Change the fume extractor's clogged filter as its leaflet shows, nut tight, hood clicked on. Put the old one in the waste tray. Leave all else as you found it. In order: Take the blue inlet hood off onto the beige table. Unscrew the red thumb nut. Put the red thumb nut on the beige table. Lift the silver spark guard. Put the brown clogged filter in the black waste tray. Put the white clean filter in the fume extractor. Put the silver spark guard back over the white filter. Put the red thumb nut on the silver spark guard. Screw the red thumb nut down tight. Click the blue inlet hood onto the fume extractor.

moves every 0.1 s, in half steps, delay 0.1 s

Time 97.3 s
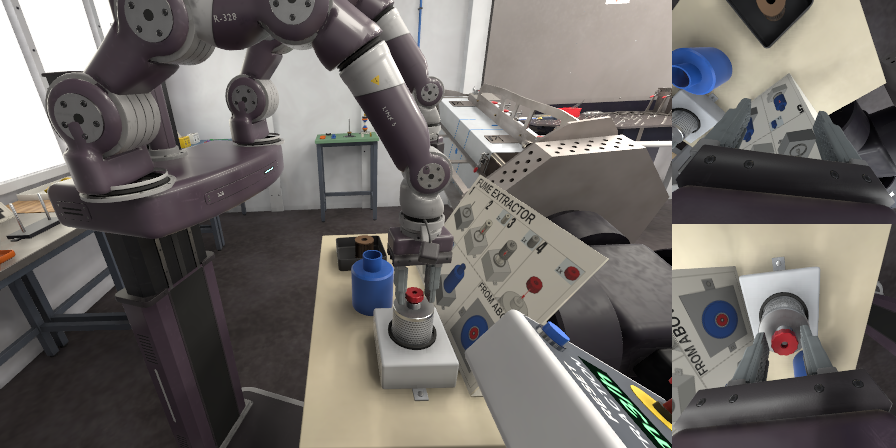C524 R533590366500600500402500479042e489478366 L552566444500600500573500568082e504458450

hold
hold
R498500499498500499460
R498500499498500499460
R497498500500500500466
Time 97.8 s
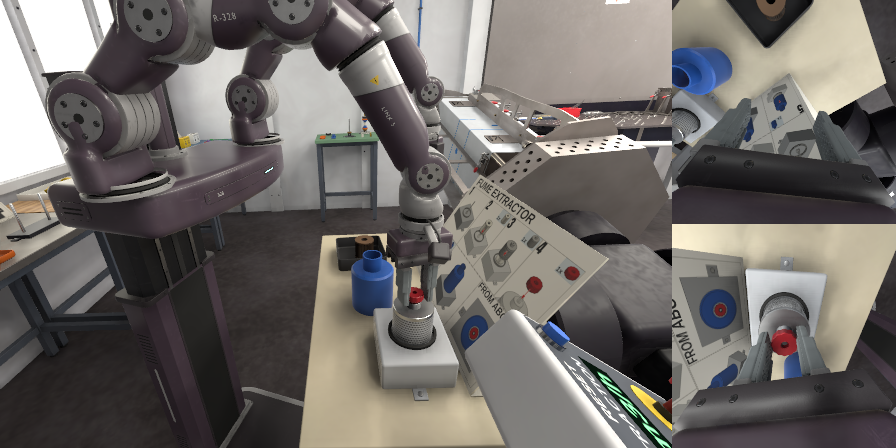C524 R532590365500600500403500475030e489478366 L551566444500600500573500568082e504458450

hold
R498498499500526500500
R498498499500570500500
R498498499500598500500
R498498499500606500500
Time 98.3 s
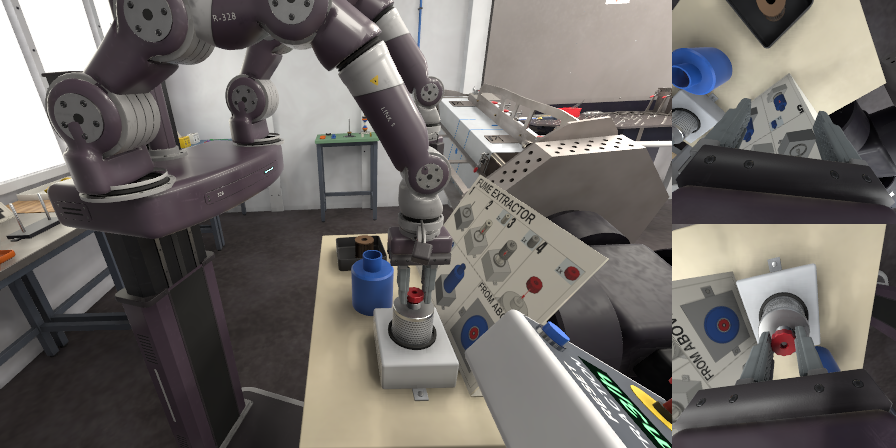C524 R532590365500600500400500510030e489478366 L551566444500600500573500568082e504458450

R498498499500608500500
R498498499499608502500
R498498499499608502500
R498498499498608499500
R498498499498608499500
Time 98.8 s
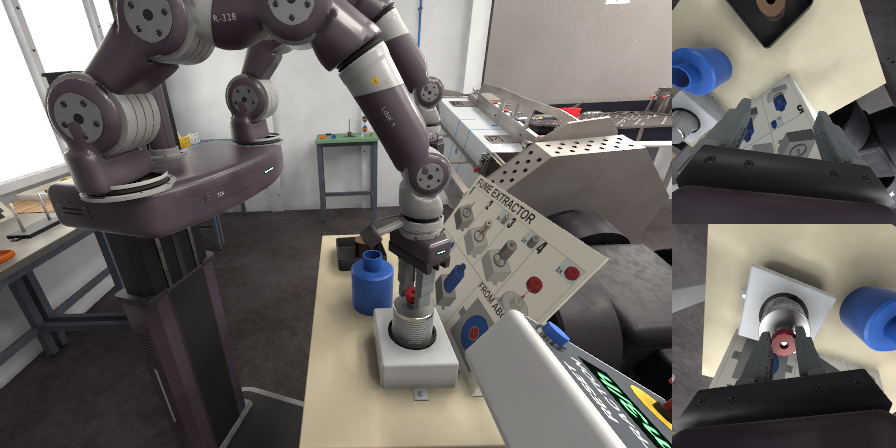C524 R532590366500600500468500595030e489478366 L552566444500600500573500568082e504458450

R498498499498608499500
R498498499497608500500
R498498499499608502500
R498498499499608502500
R500498497497608500500
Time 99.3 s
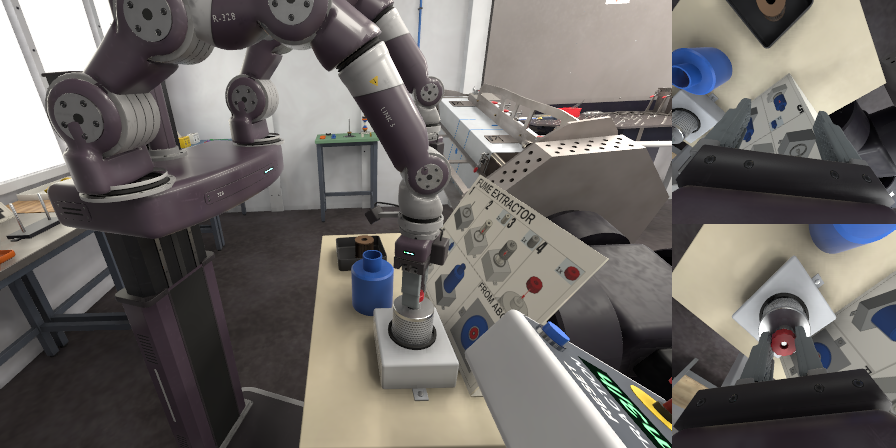C524 R532590366500600500566500576030e489478366 L551566444500600500573500568082e504458450

R500498497497608500500
R500498497499610502500
R498498499499610502500
R498498499499610502500
R498498499499586502500
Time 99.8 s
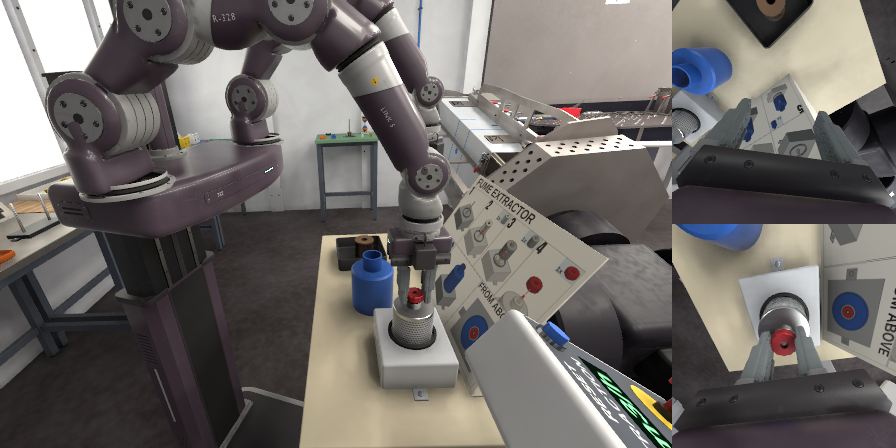C524 R532590366500600500600500493030e489478366 L551566444500600500573500568082e504458450

R498498499500544500500
R498498499
hold
hold
R498498499500502500524
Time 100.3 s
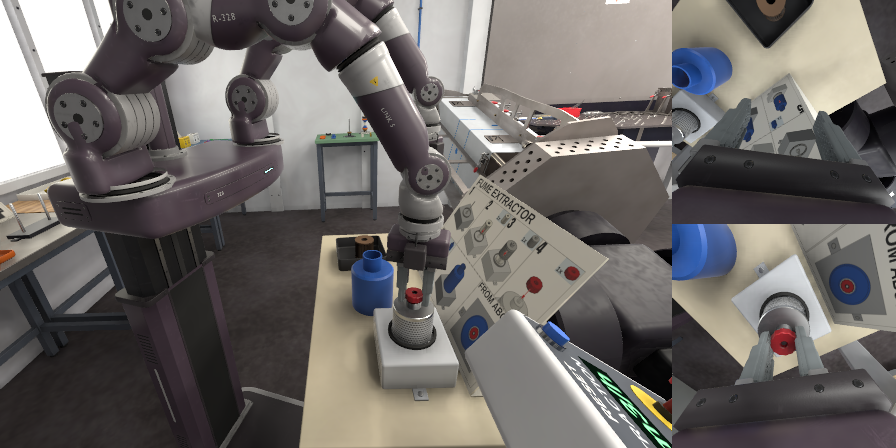C524 R532590365500600500594500466031e489478366 L551566444500600500573500568082e504458450

hold
hold
hold
R497488500
R497468500
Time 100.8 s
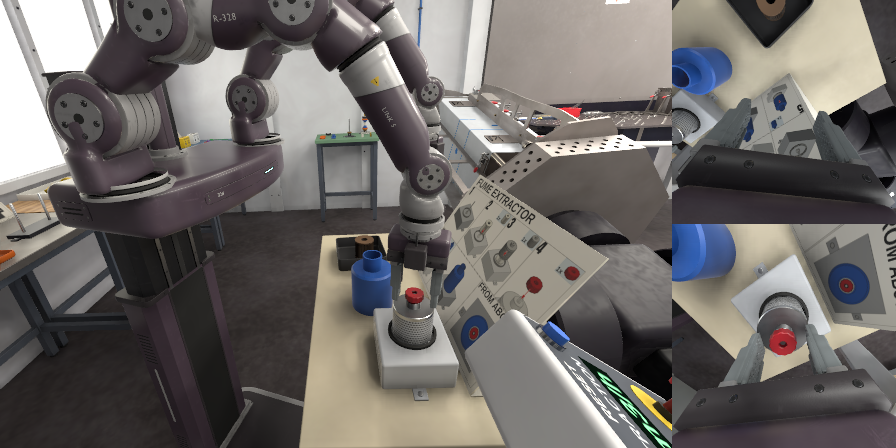C524 R533589365500600500594500465055e488478366 L552566444500600500573500568082e504458450

R493458508500492500503
R490458521500480500500
R485470535500470500503
R482484545500468500500
R479498551500466500503
